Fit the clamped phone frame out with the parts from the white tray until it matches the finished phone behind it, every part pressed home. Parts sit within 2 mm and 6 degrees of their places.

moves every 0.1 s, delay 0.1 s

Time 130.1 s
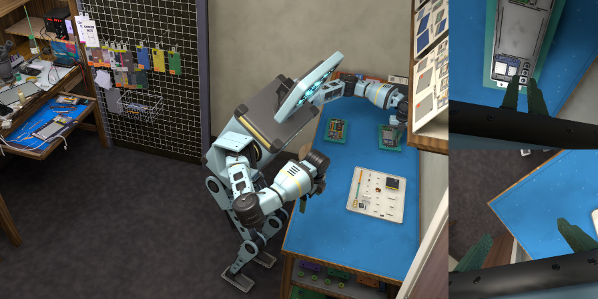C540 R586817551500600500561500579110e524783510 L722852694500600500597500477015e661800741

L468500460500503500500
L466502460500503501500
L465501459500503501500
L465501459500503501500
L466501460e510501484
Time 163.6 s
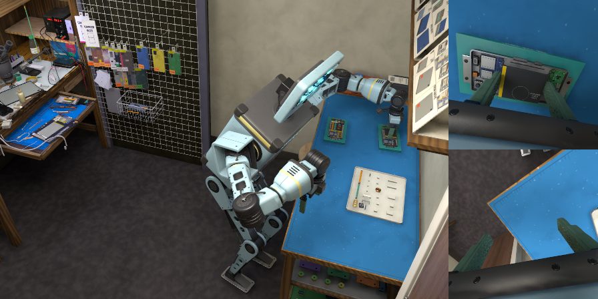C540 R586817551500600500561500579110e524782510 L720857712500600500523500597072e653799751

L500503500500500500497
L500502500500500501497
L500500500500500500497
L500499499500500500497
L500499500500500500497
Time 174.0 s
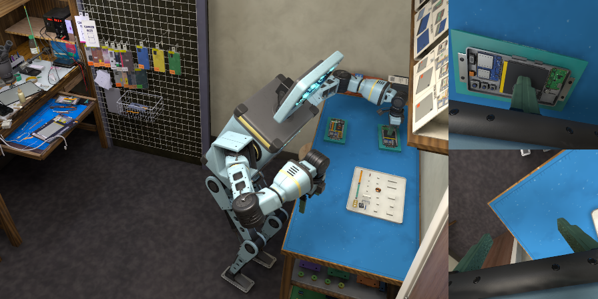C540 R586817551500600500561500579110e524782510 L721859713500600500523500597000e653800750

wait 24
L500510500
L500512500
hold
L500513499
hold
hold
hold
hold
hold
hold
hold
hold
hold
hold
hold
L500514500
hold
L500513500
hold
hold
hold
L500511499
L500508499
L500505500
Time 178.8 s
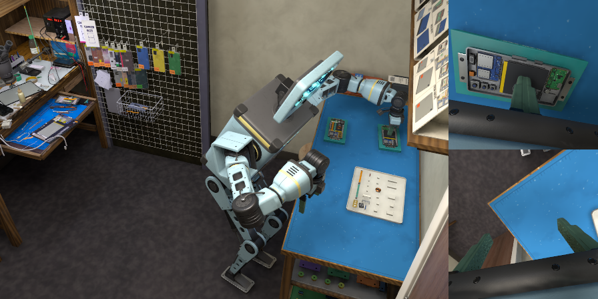C540 R586817551500600500561500579110e524782510 L721859713500600500523500597000e653800750

L500504500
L500503500
L500502500
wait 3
L499501500
L498502500
L498502500
L498502500
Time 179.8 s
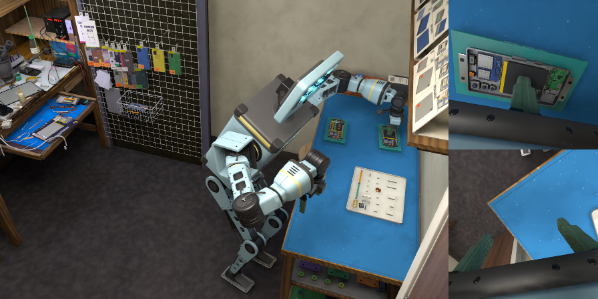C540 R586817551500600500561500579110e524782510 L721859713500600500523500597000e653800750

L497502500
L497502501
L497502501
hold
hold
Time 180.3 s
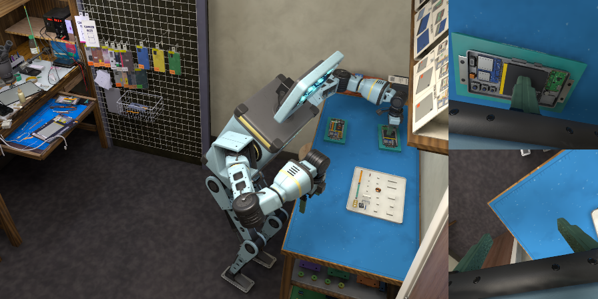C540 R586817551500600500561500579110e524782510 L720859713500600500523500597000e653799751

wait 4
L499497500
L499492500500500500519
L499484497
L496479491500501500500
L488484479
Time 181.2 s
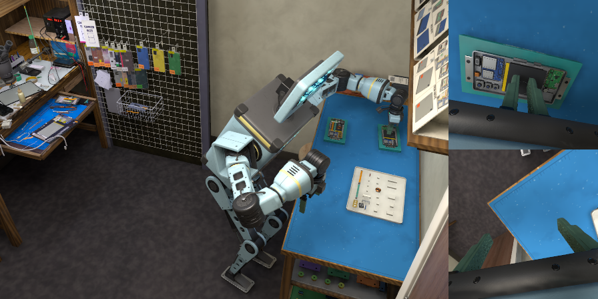C540 R586817551500600500561500579110e524782510 L719854712500600500523500597019e652799751

L481493467500502500500
L477498461500502500500
L476500459500502501500
L476501458500503501500
L476502456499503500500
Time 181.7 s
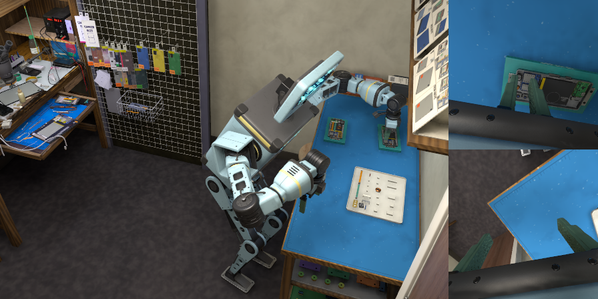C540 R586817551500600500561500579110e524782510 L708851693500600500526500596019e654800749

L475502457499502500500
L474502459500502500500
L475502459500503500500e513512480
L476502459
L476502459500502501500
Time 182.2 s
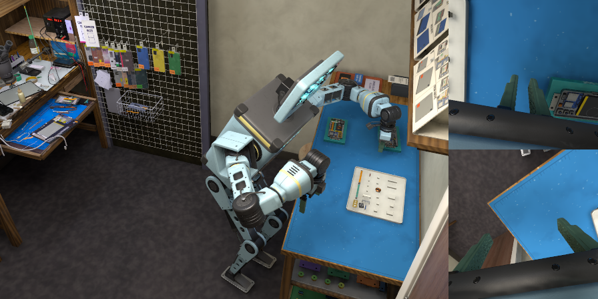C540 R586817551500600500561500579110e524782510 L695852670500600500531500595019e660807740

L476502460500503501500
L477502461500503500500
L477503461500502500500e512512469
L478505462
L480506464
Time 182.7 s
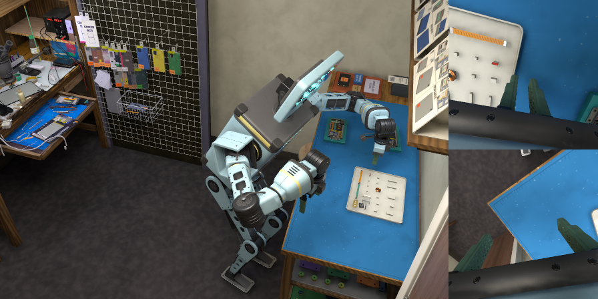C540 R586817551500600500561500579110e524782510 L683853649500600500535500594019e668815725

L484513472
L490518482
L495516492
L499510498
L500505500
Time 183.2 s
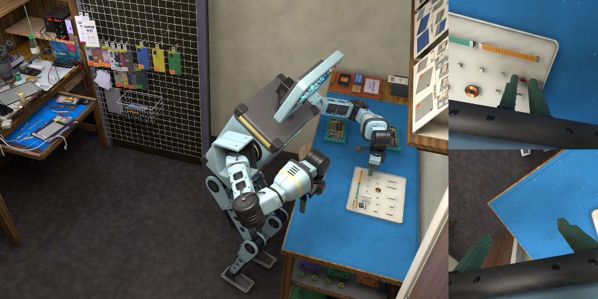C540 R586817551500600500561500579110e524782510 L677860638500600500535500594019e670821713

L500503500
hold
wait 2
L501501500
L501502500
L501502500
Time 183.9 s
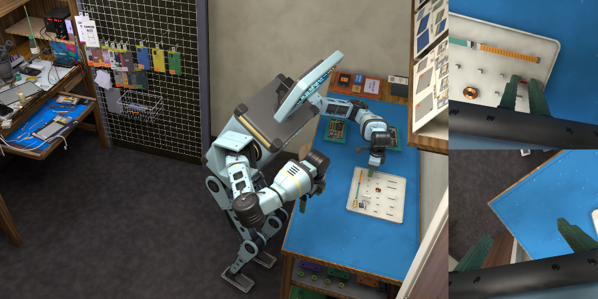C540 R586817551500600500561500579110e524782510 L677861638500600500535500594019e670821714

hold
hold
hold
L500500500500500500497
hold
L500500500500500500497
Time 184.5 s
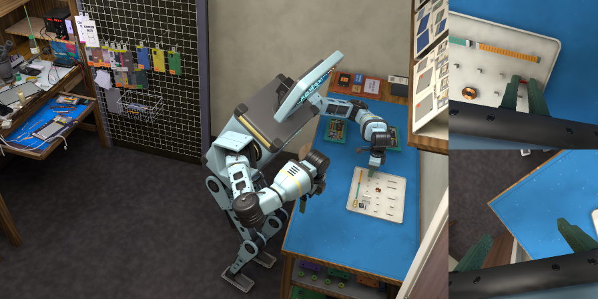C540 R586817551500600500561500579110e524782510 L677862638500600500535500594016e670821714

hold
L500500500500500500497
hold
L500500500500500500497
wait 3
L501496500
L501490500
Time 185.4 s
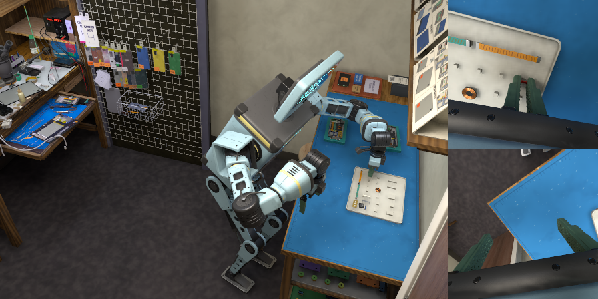C540 R586817551500600500561500579110e524782510 L677862638500600500535500594011e670821714

L501481501
L503475505e505482504
L509479518500499500500e502476518
L514486532500498500500
L518493541500498500500
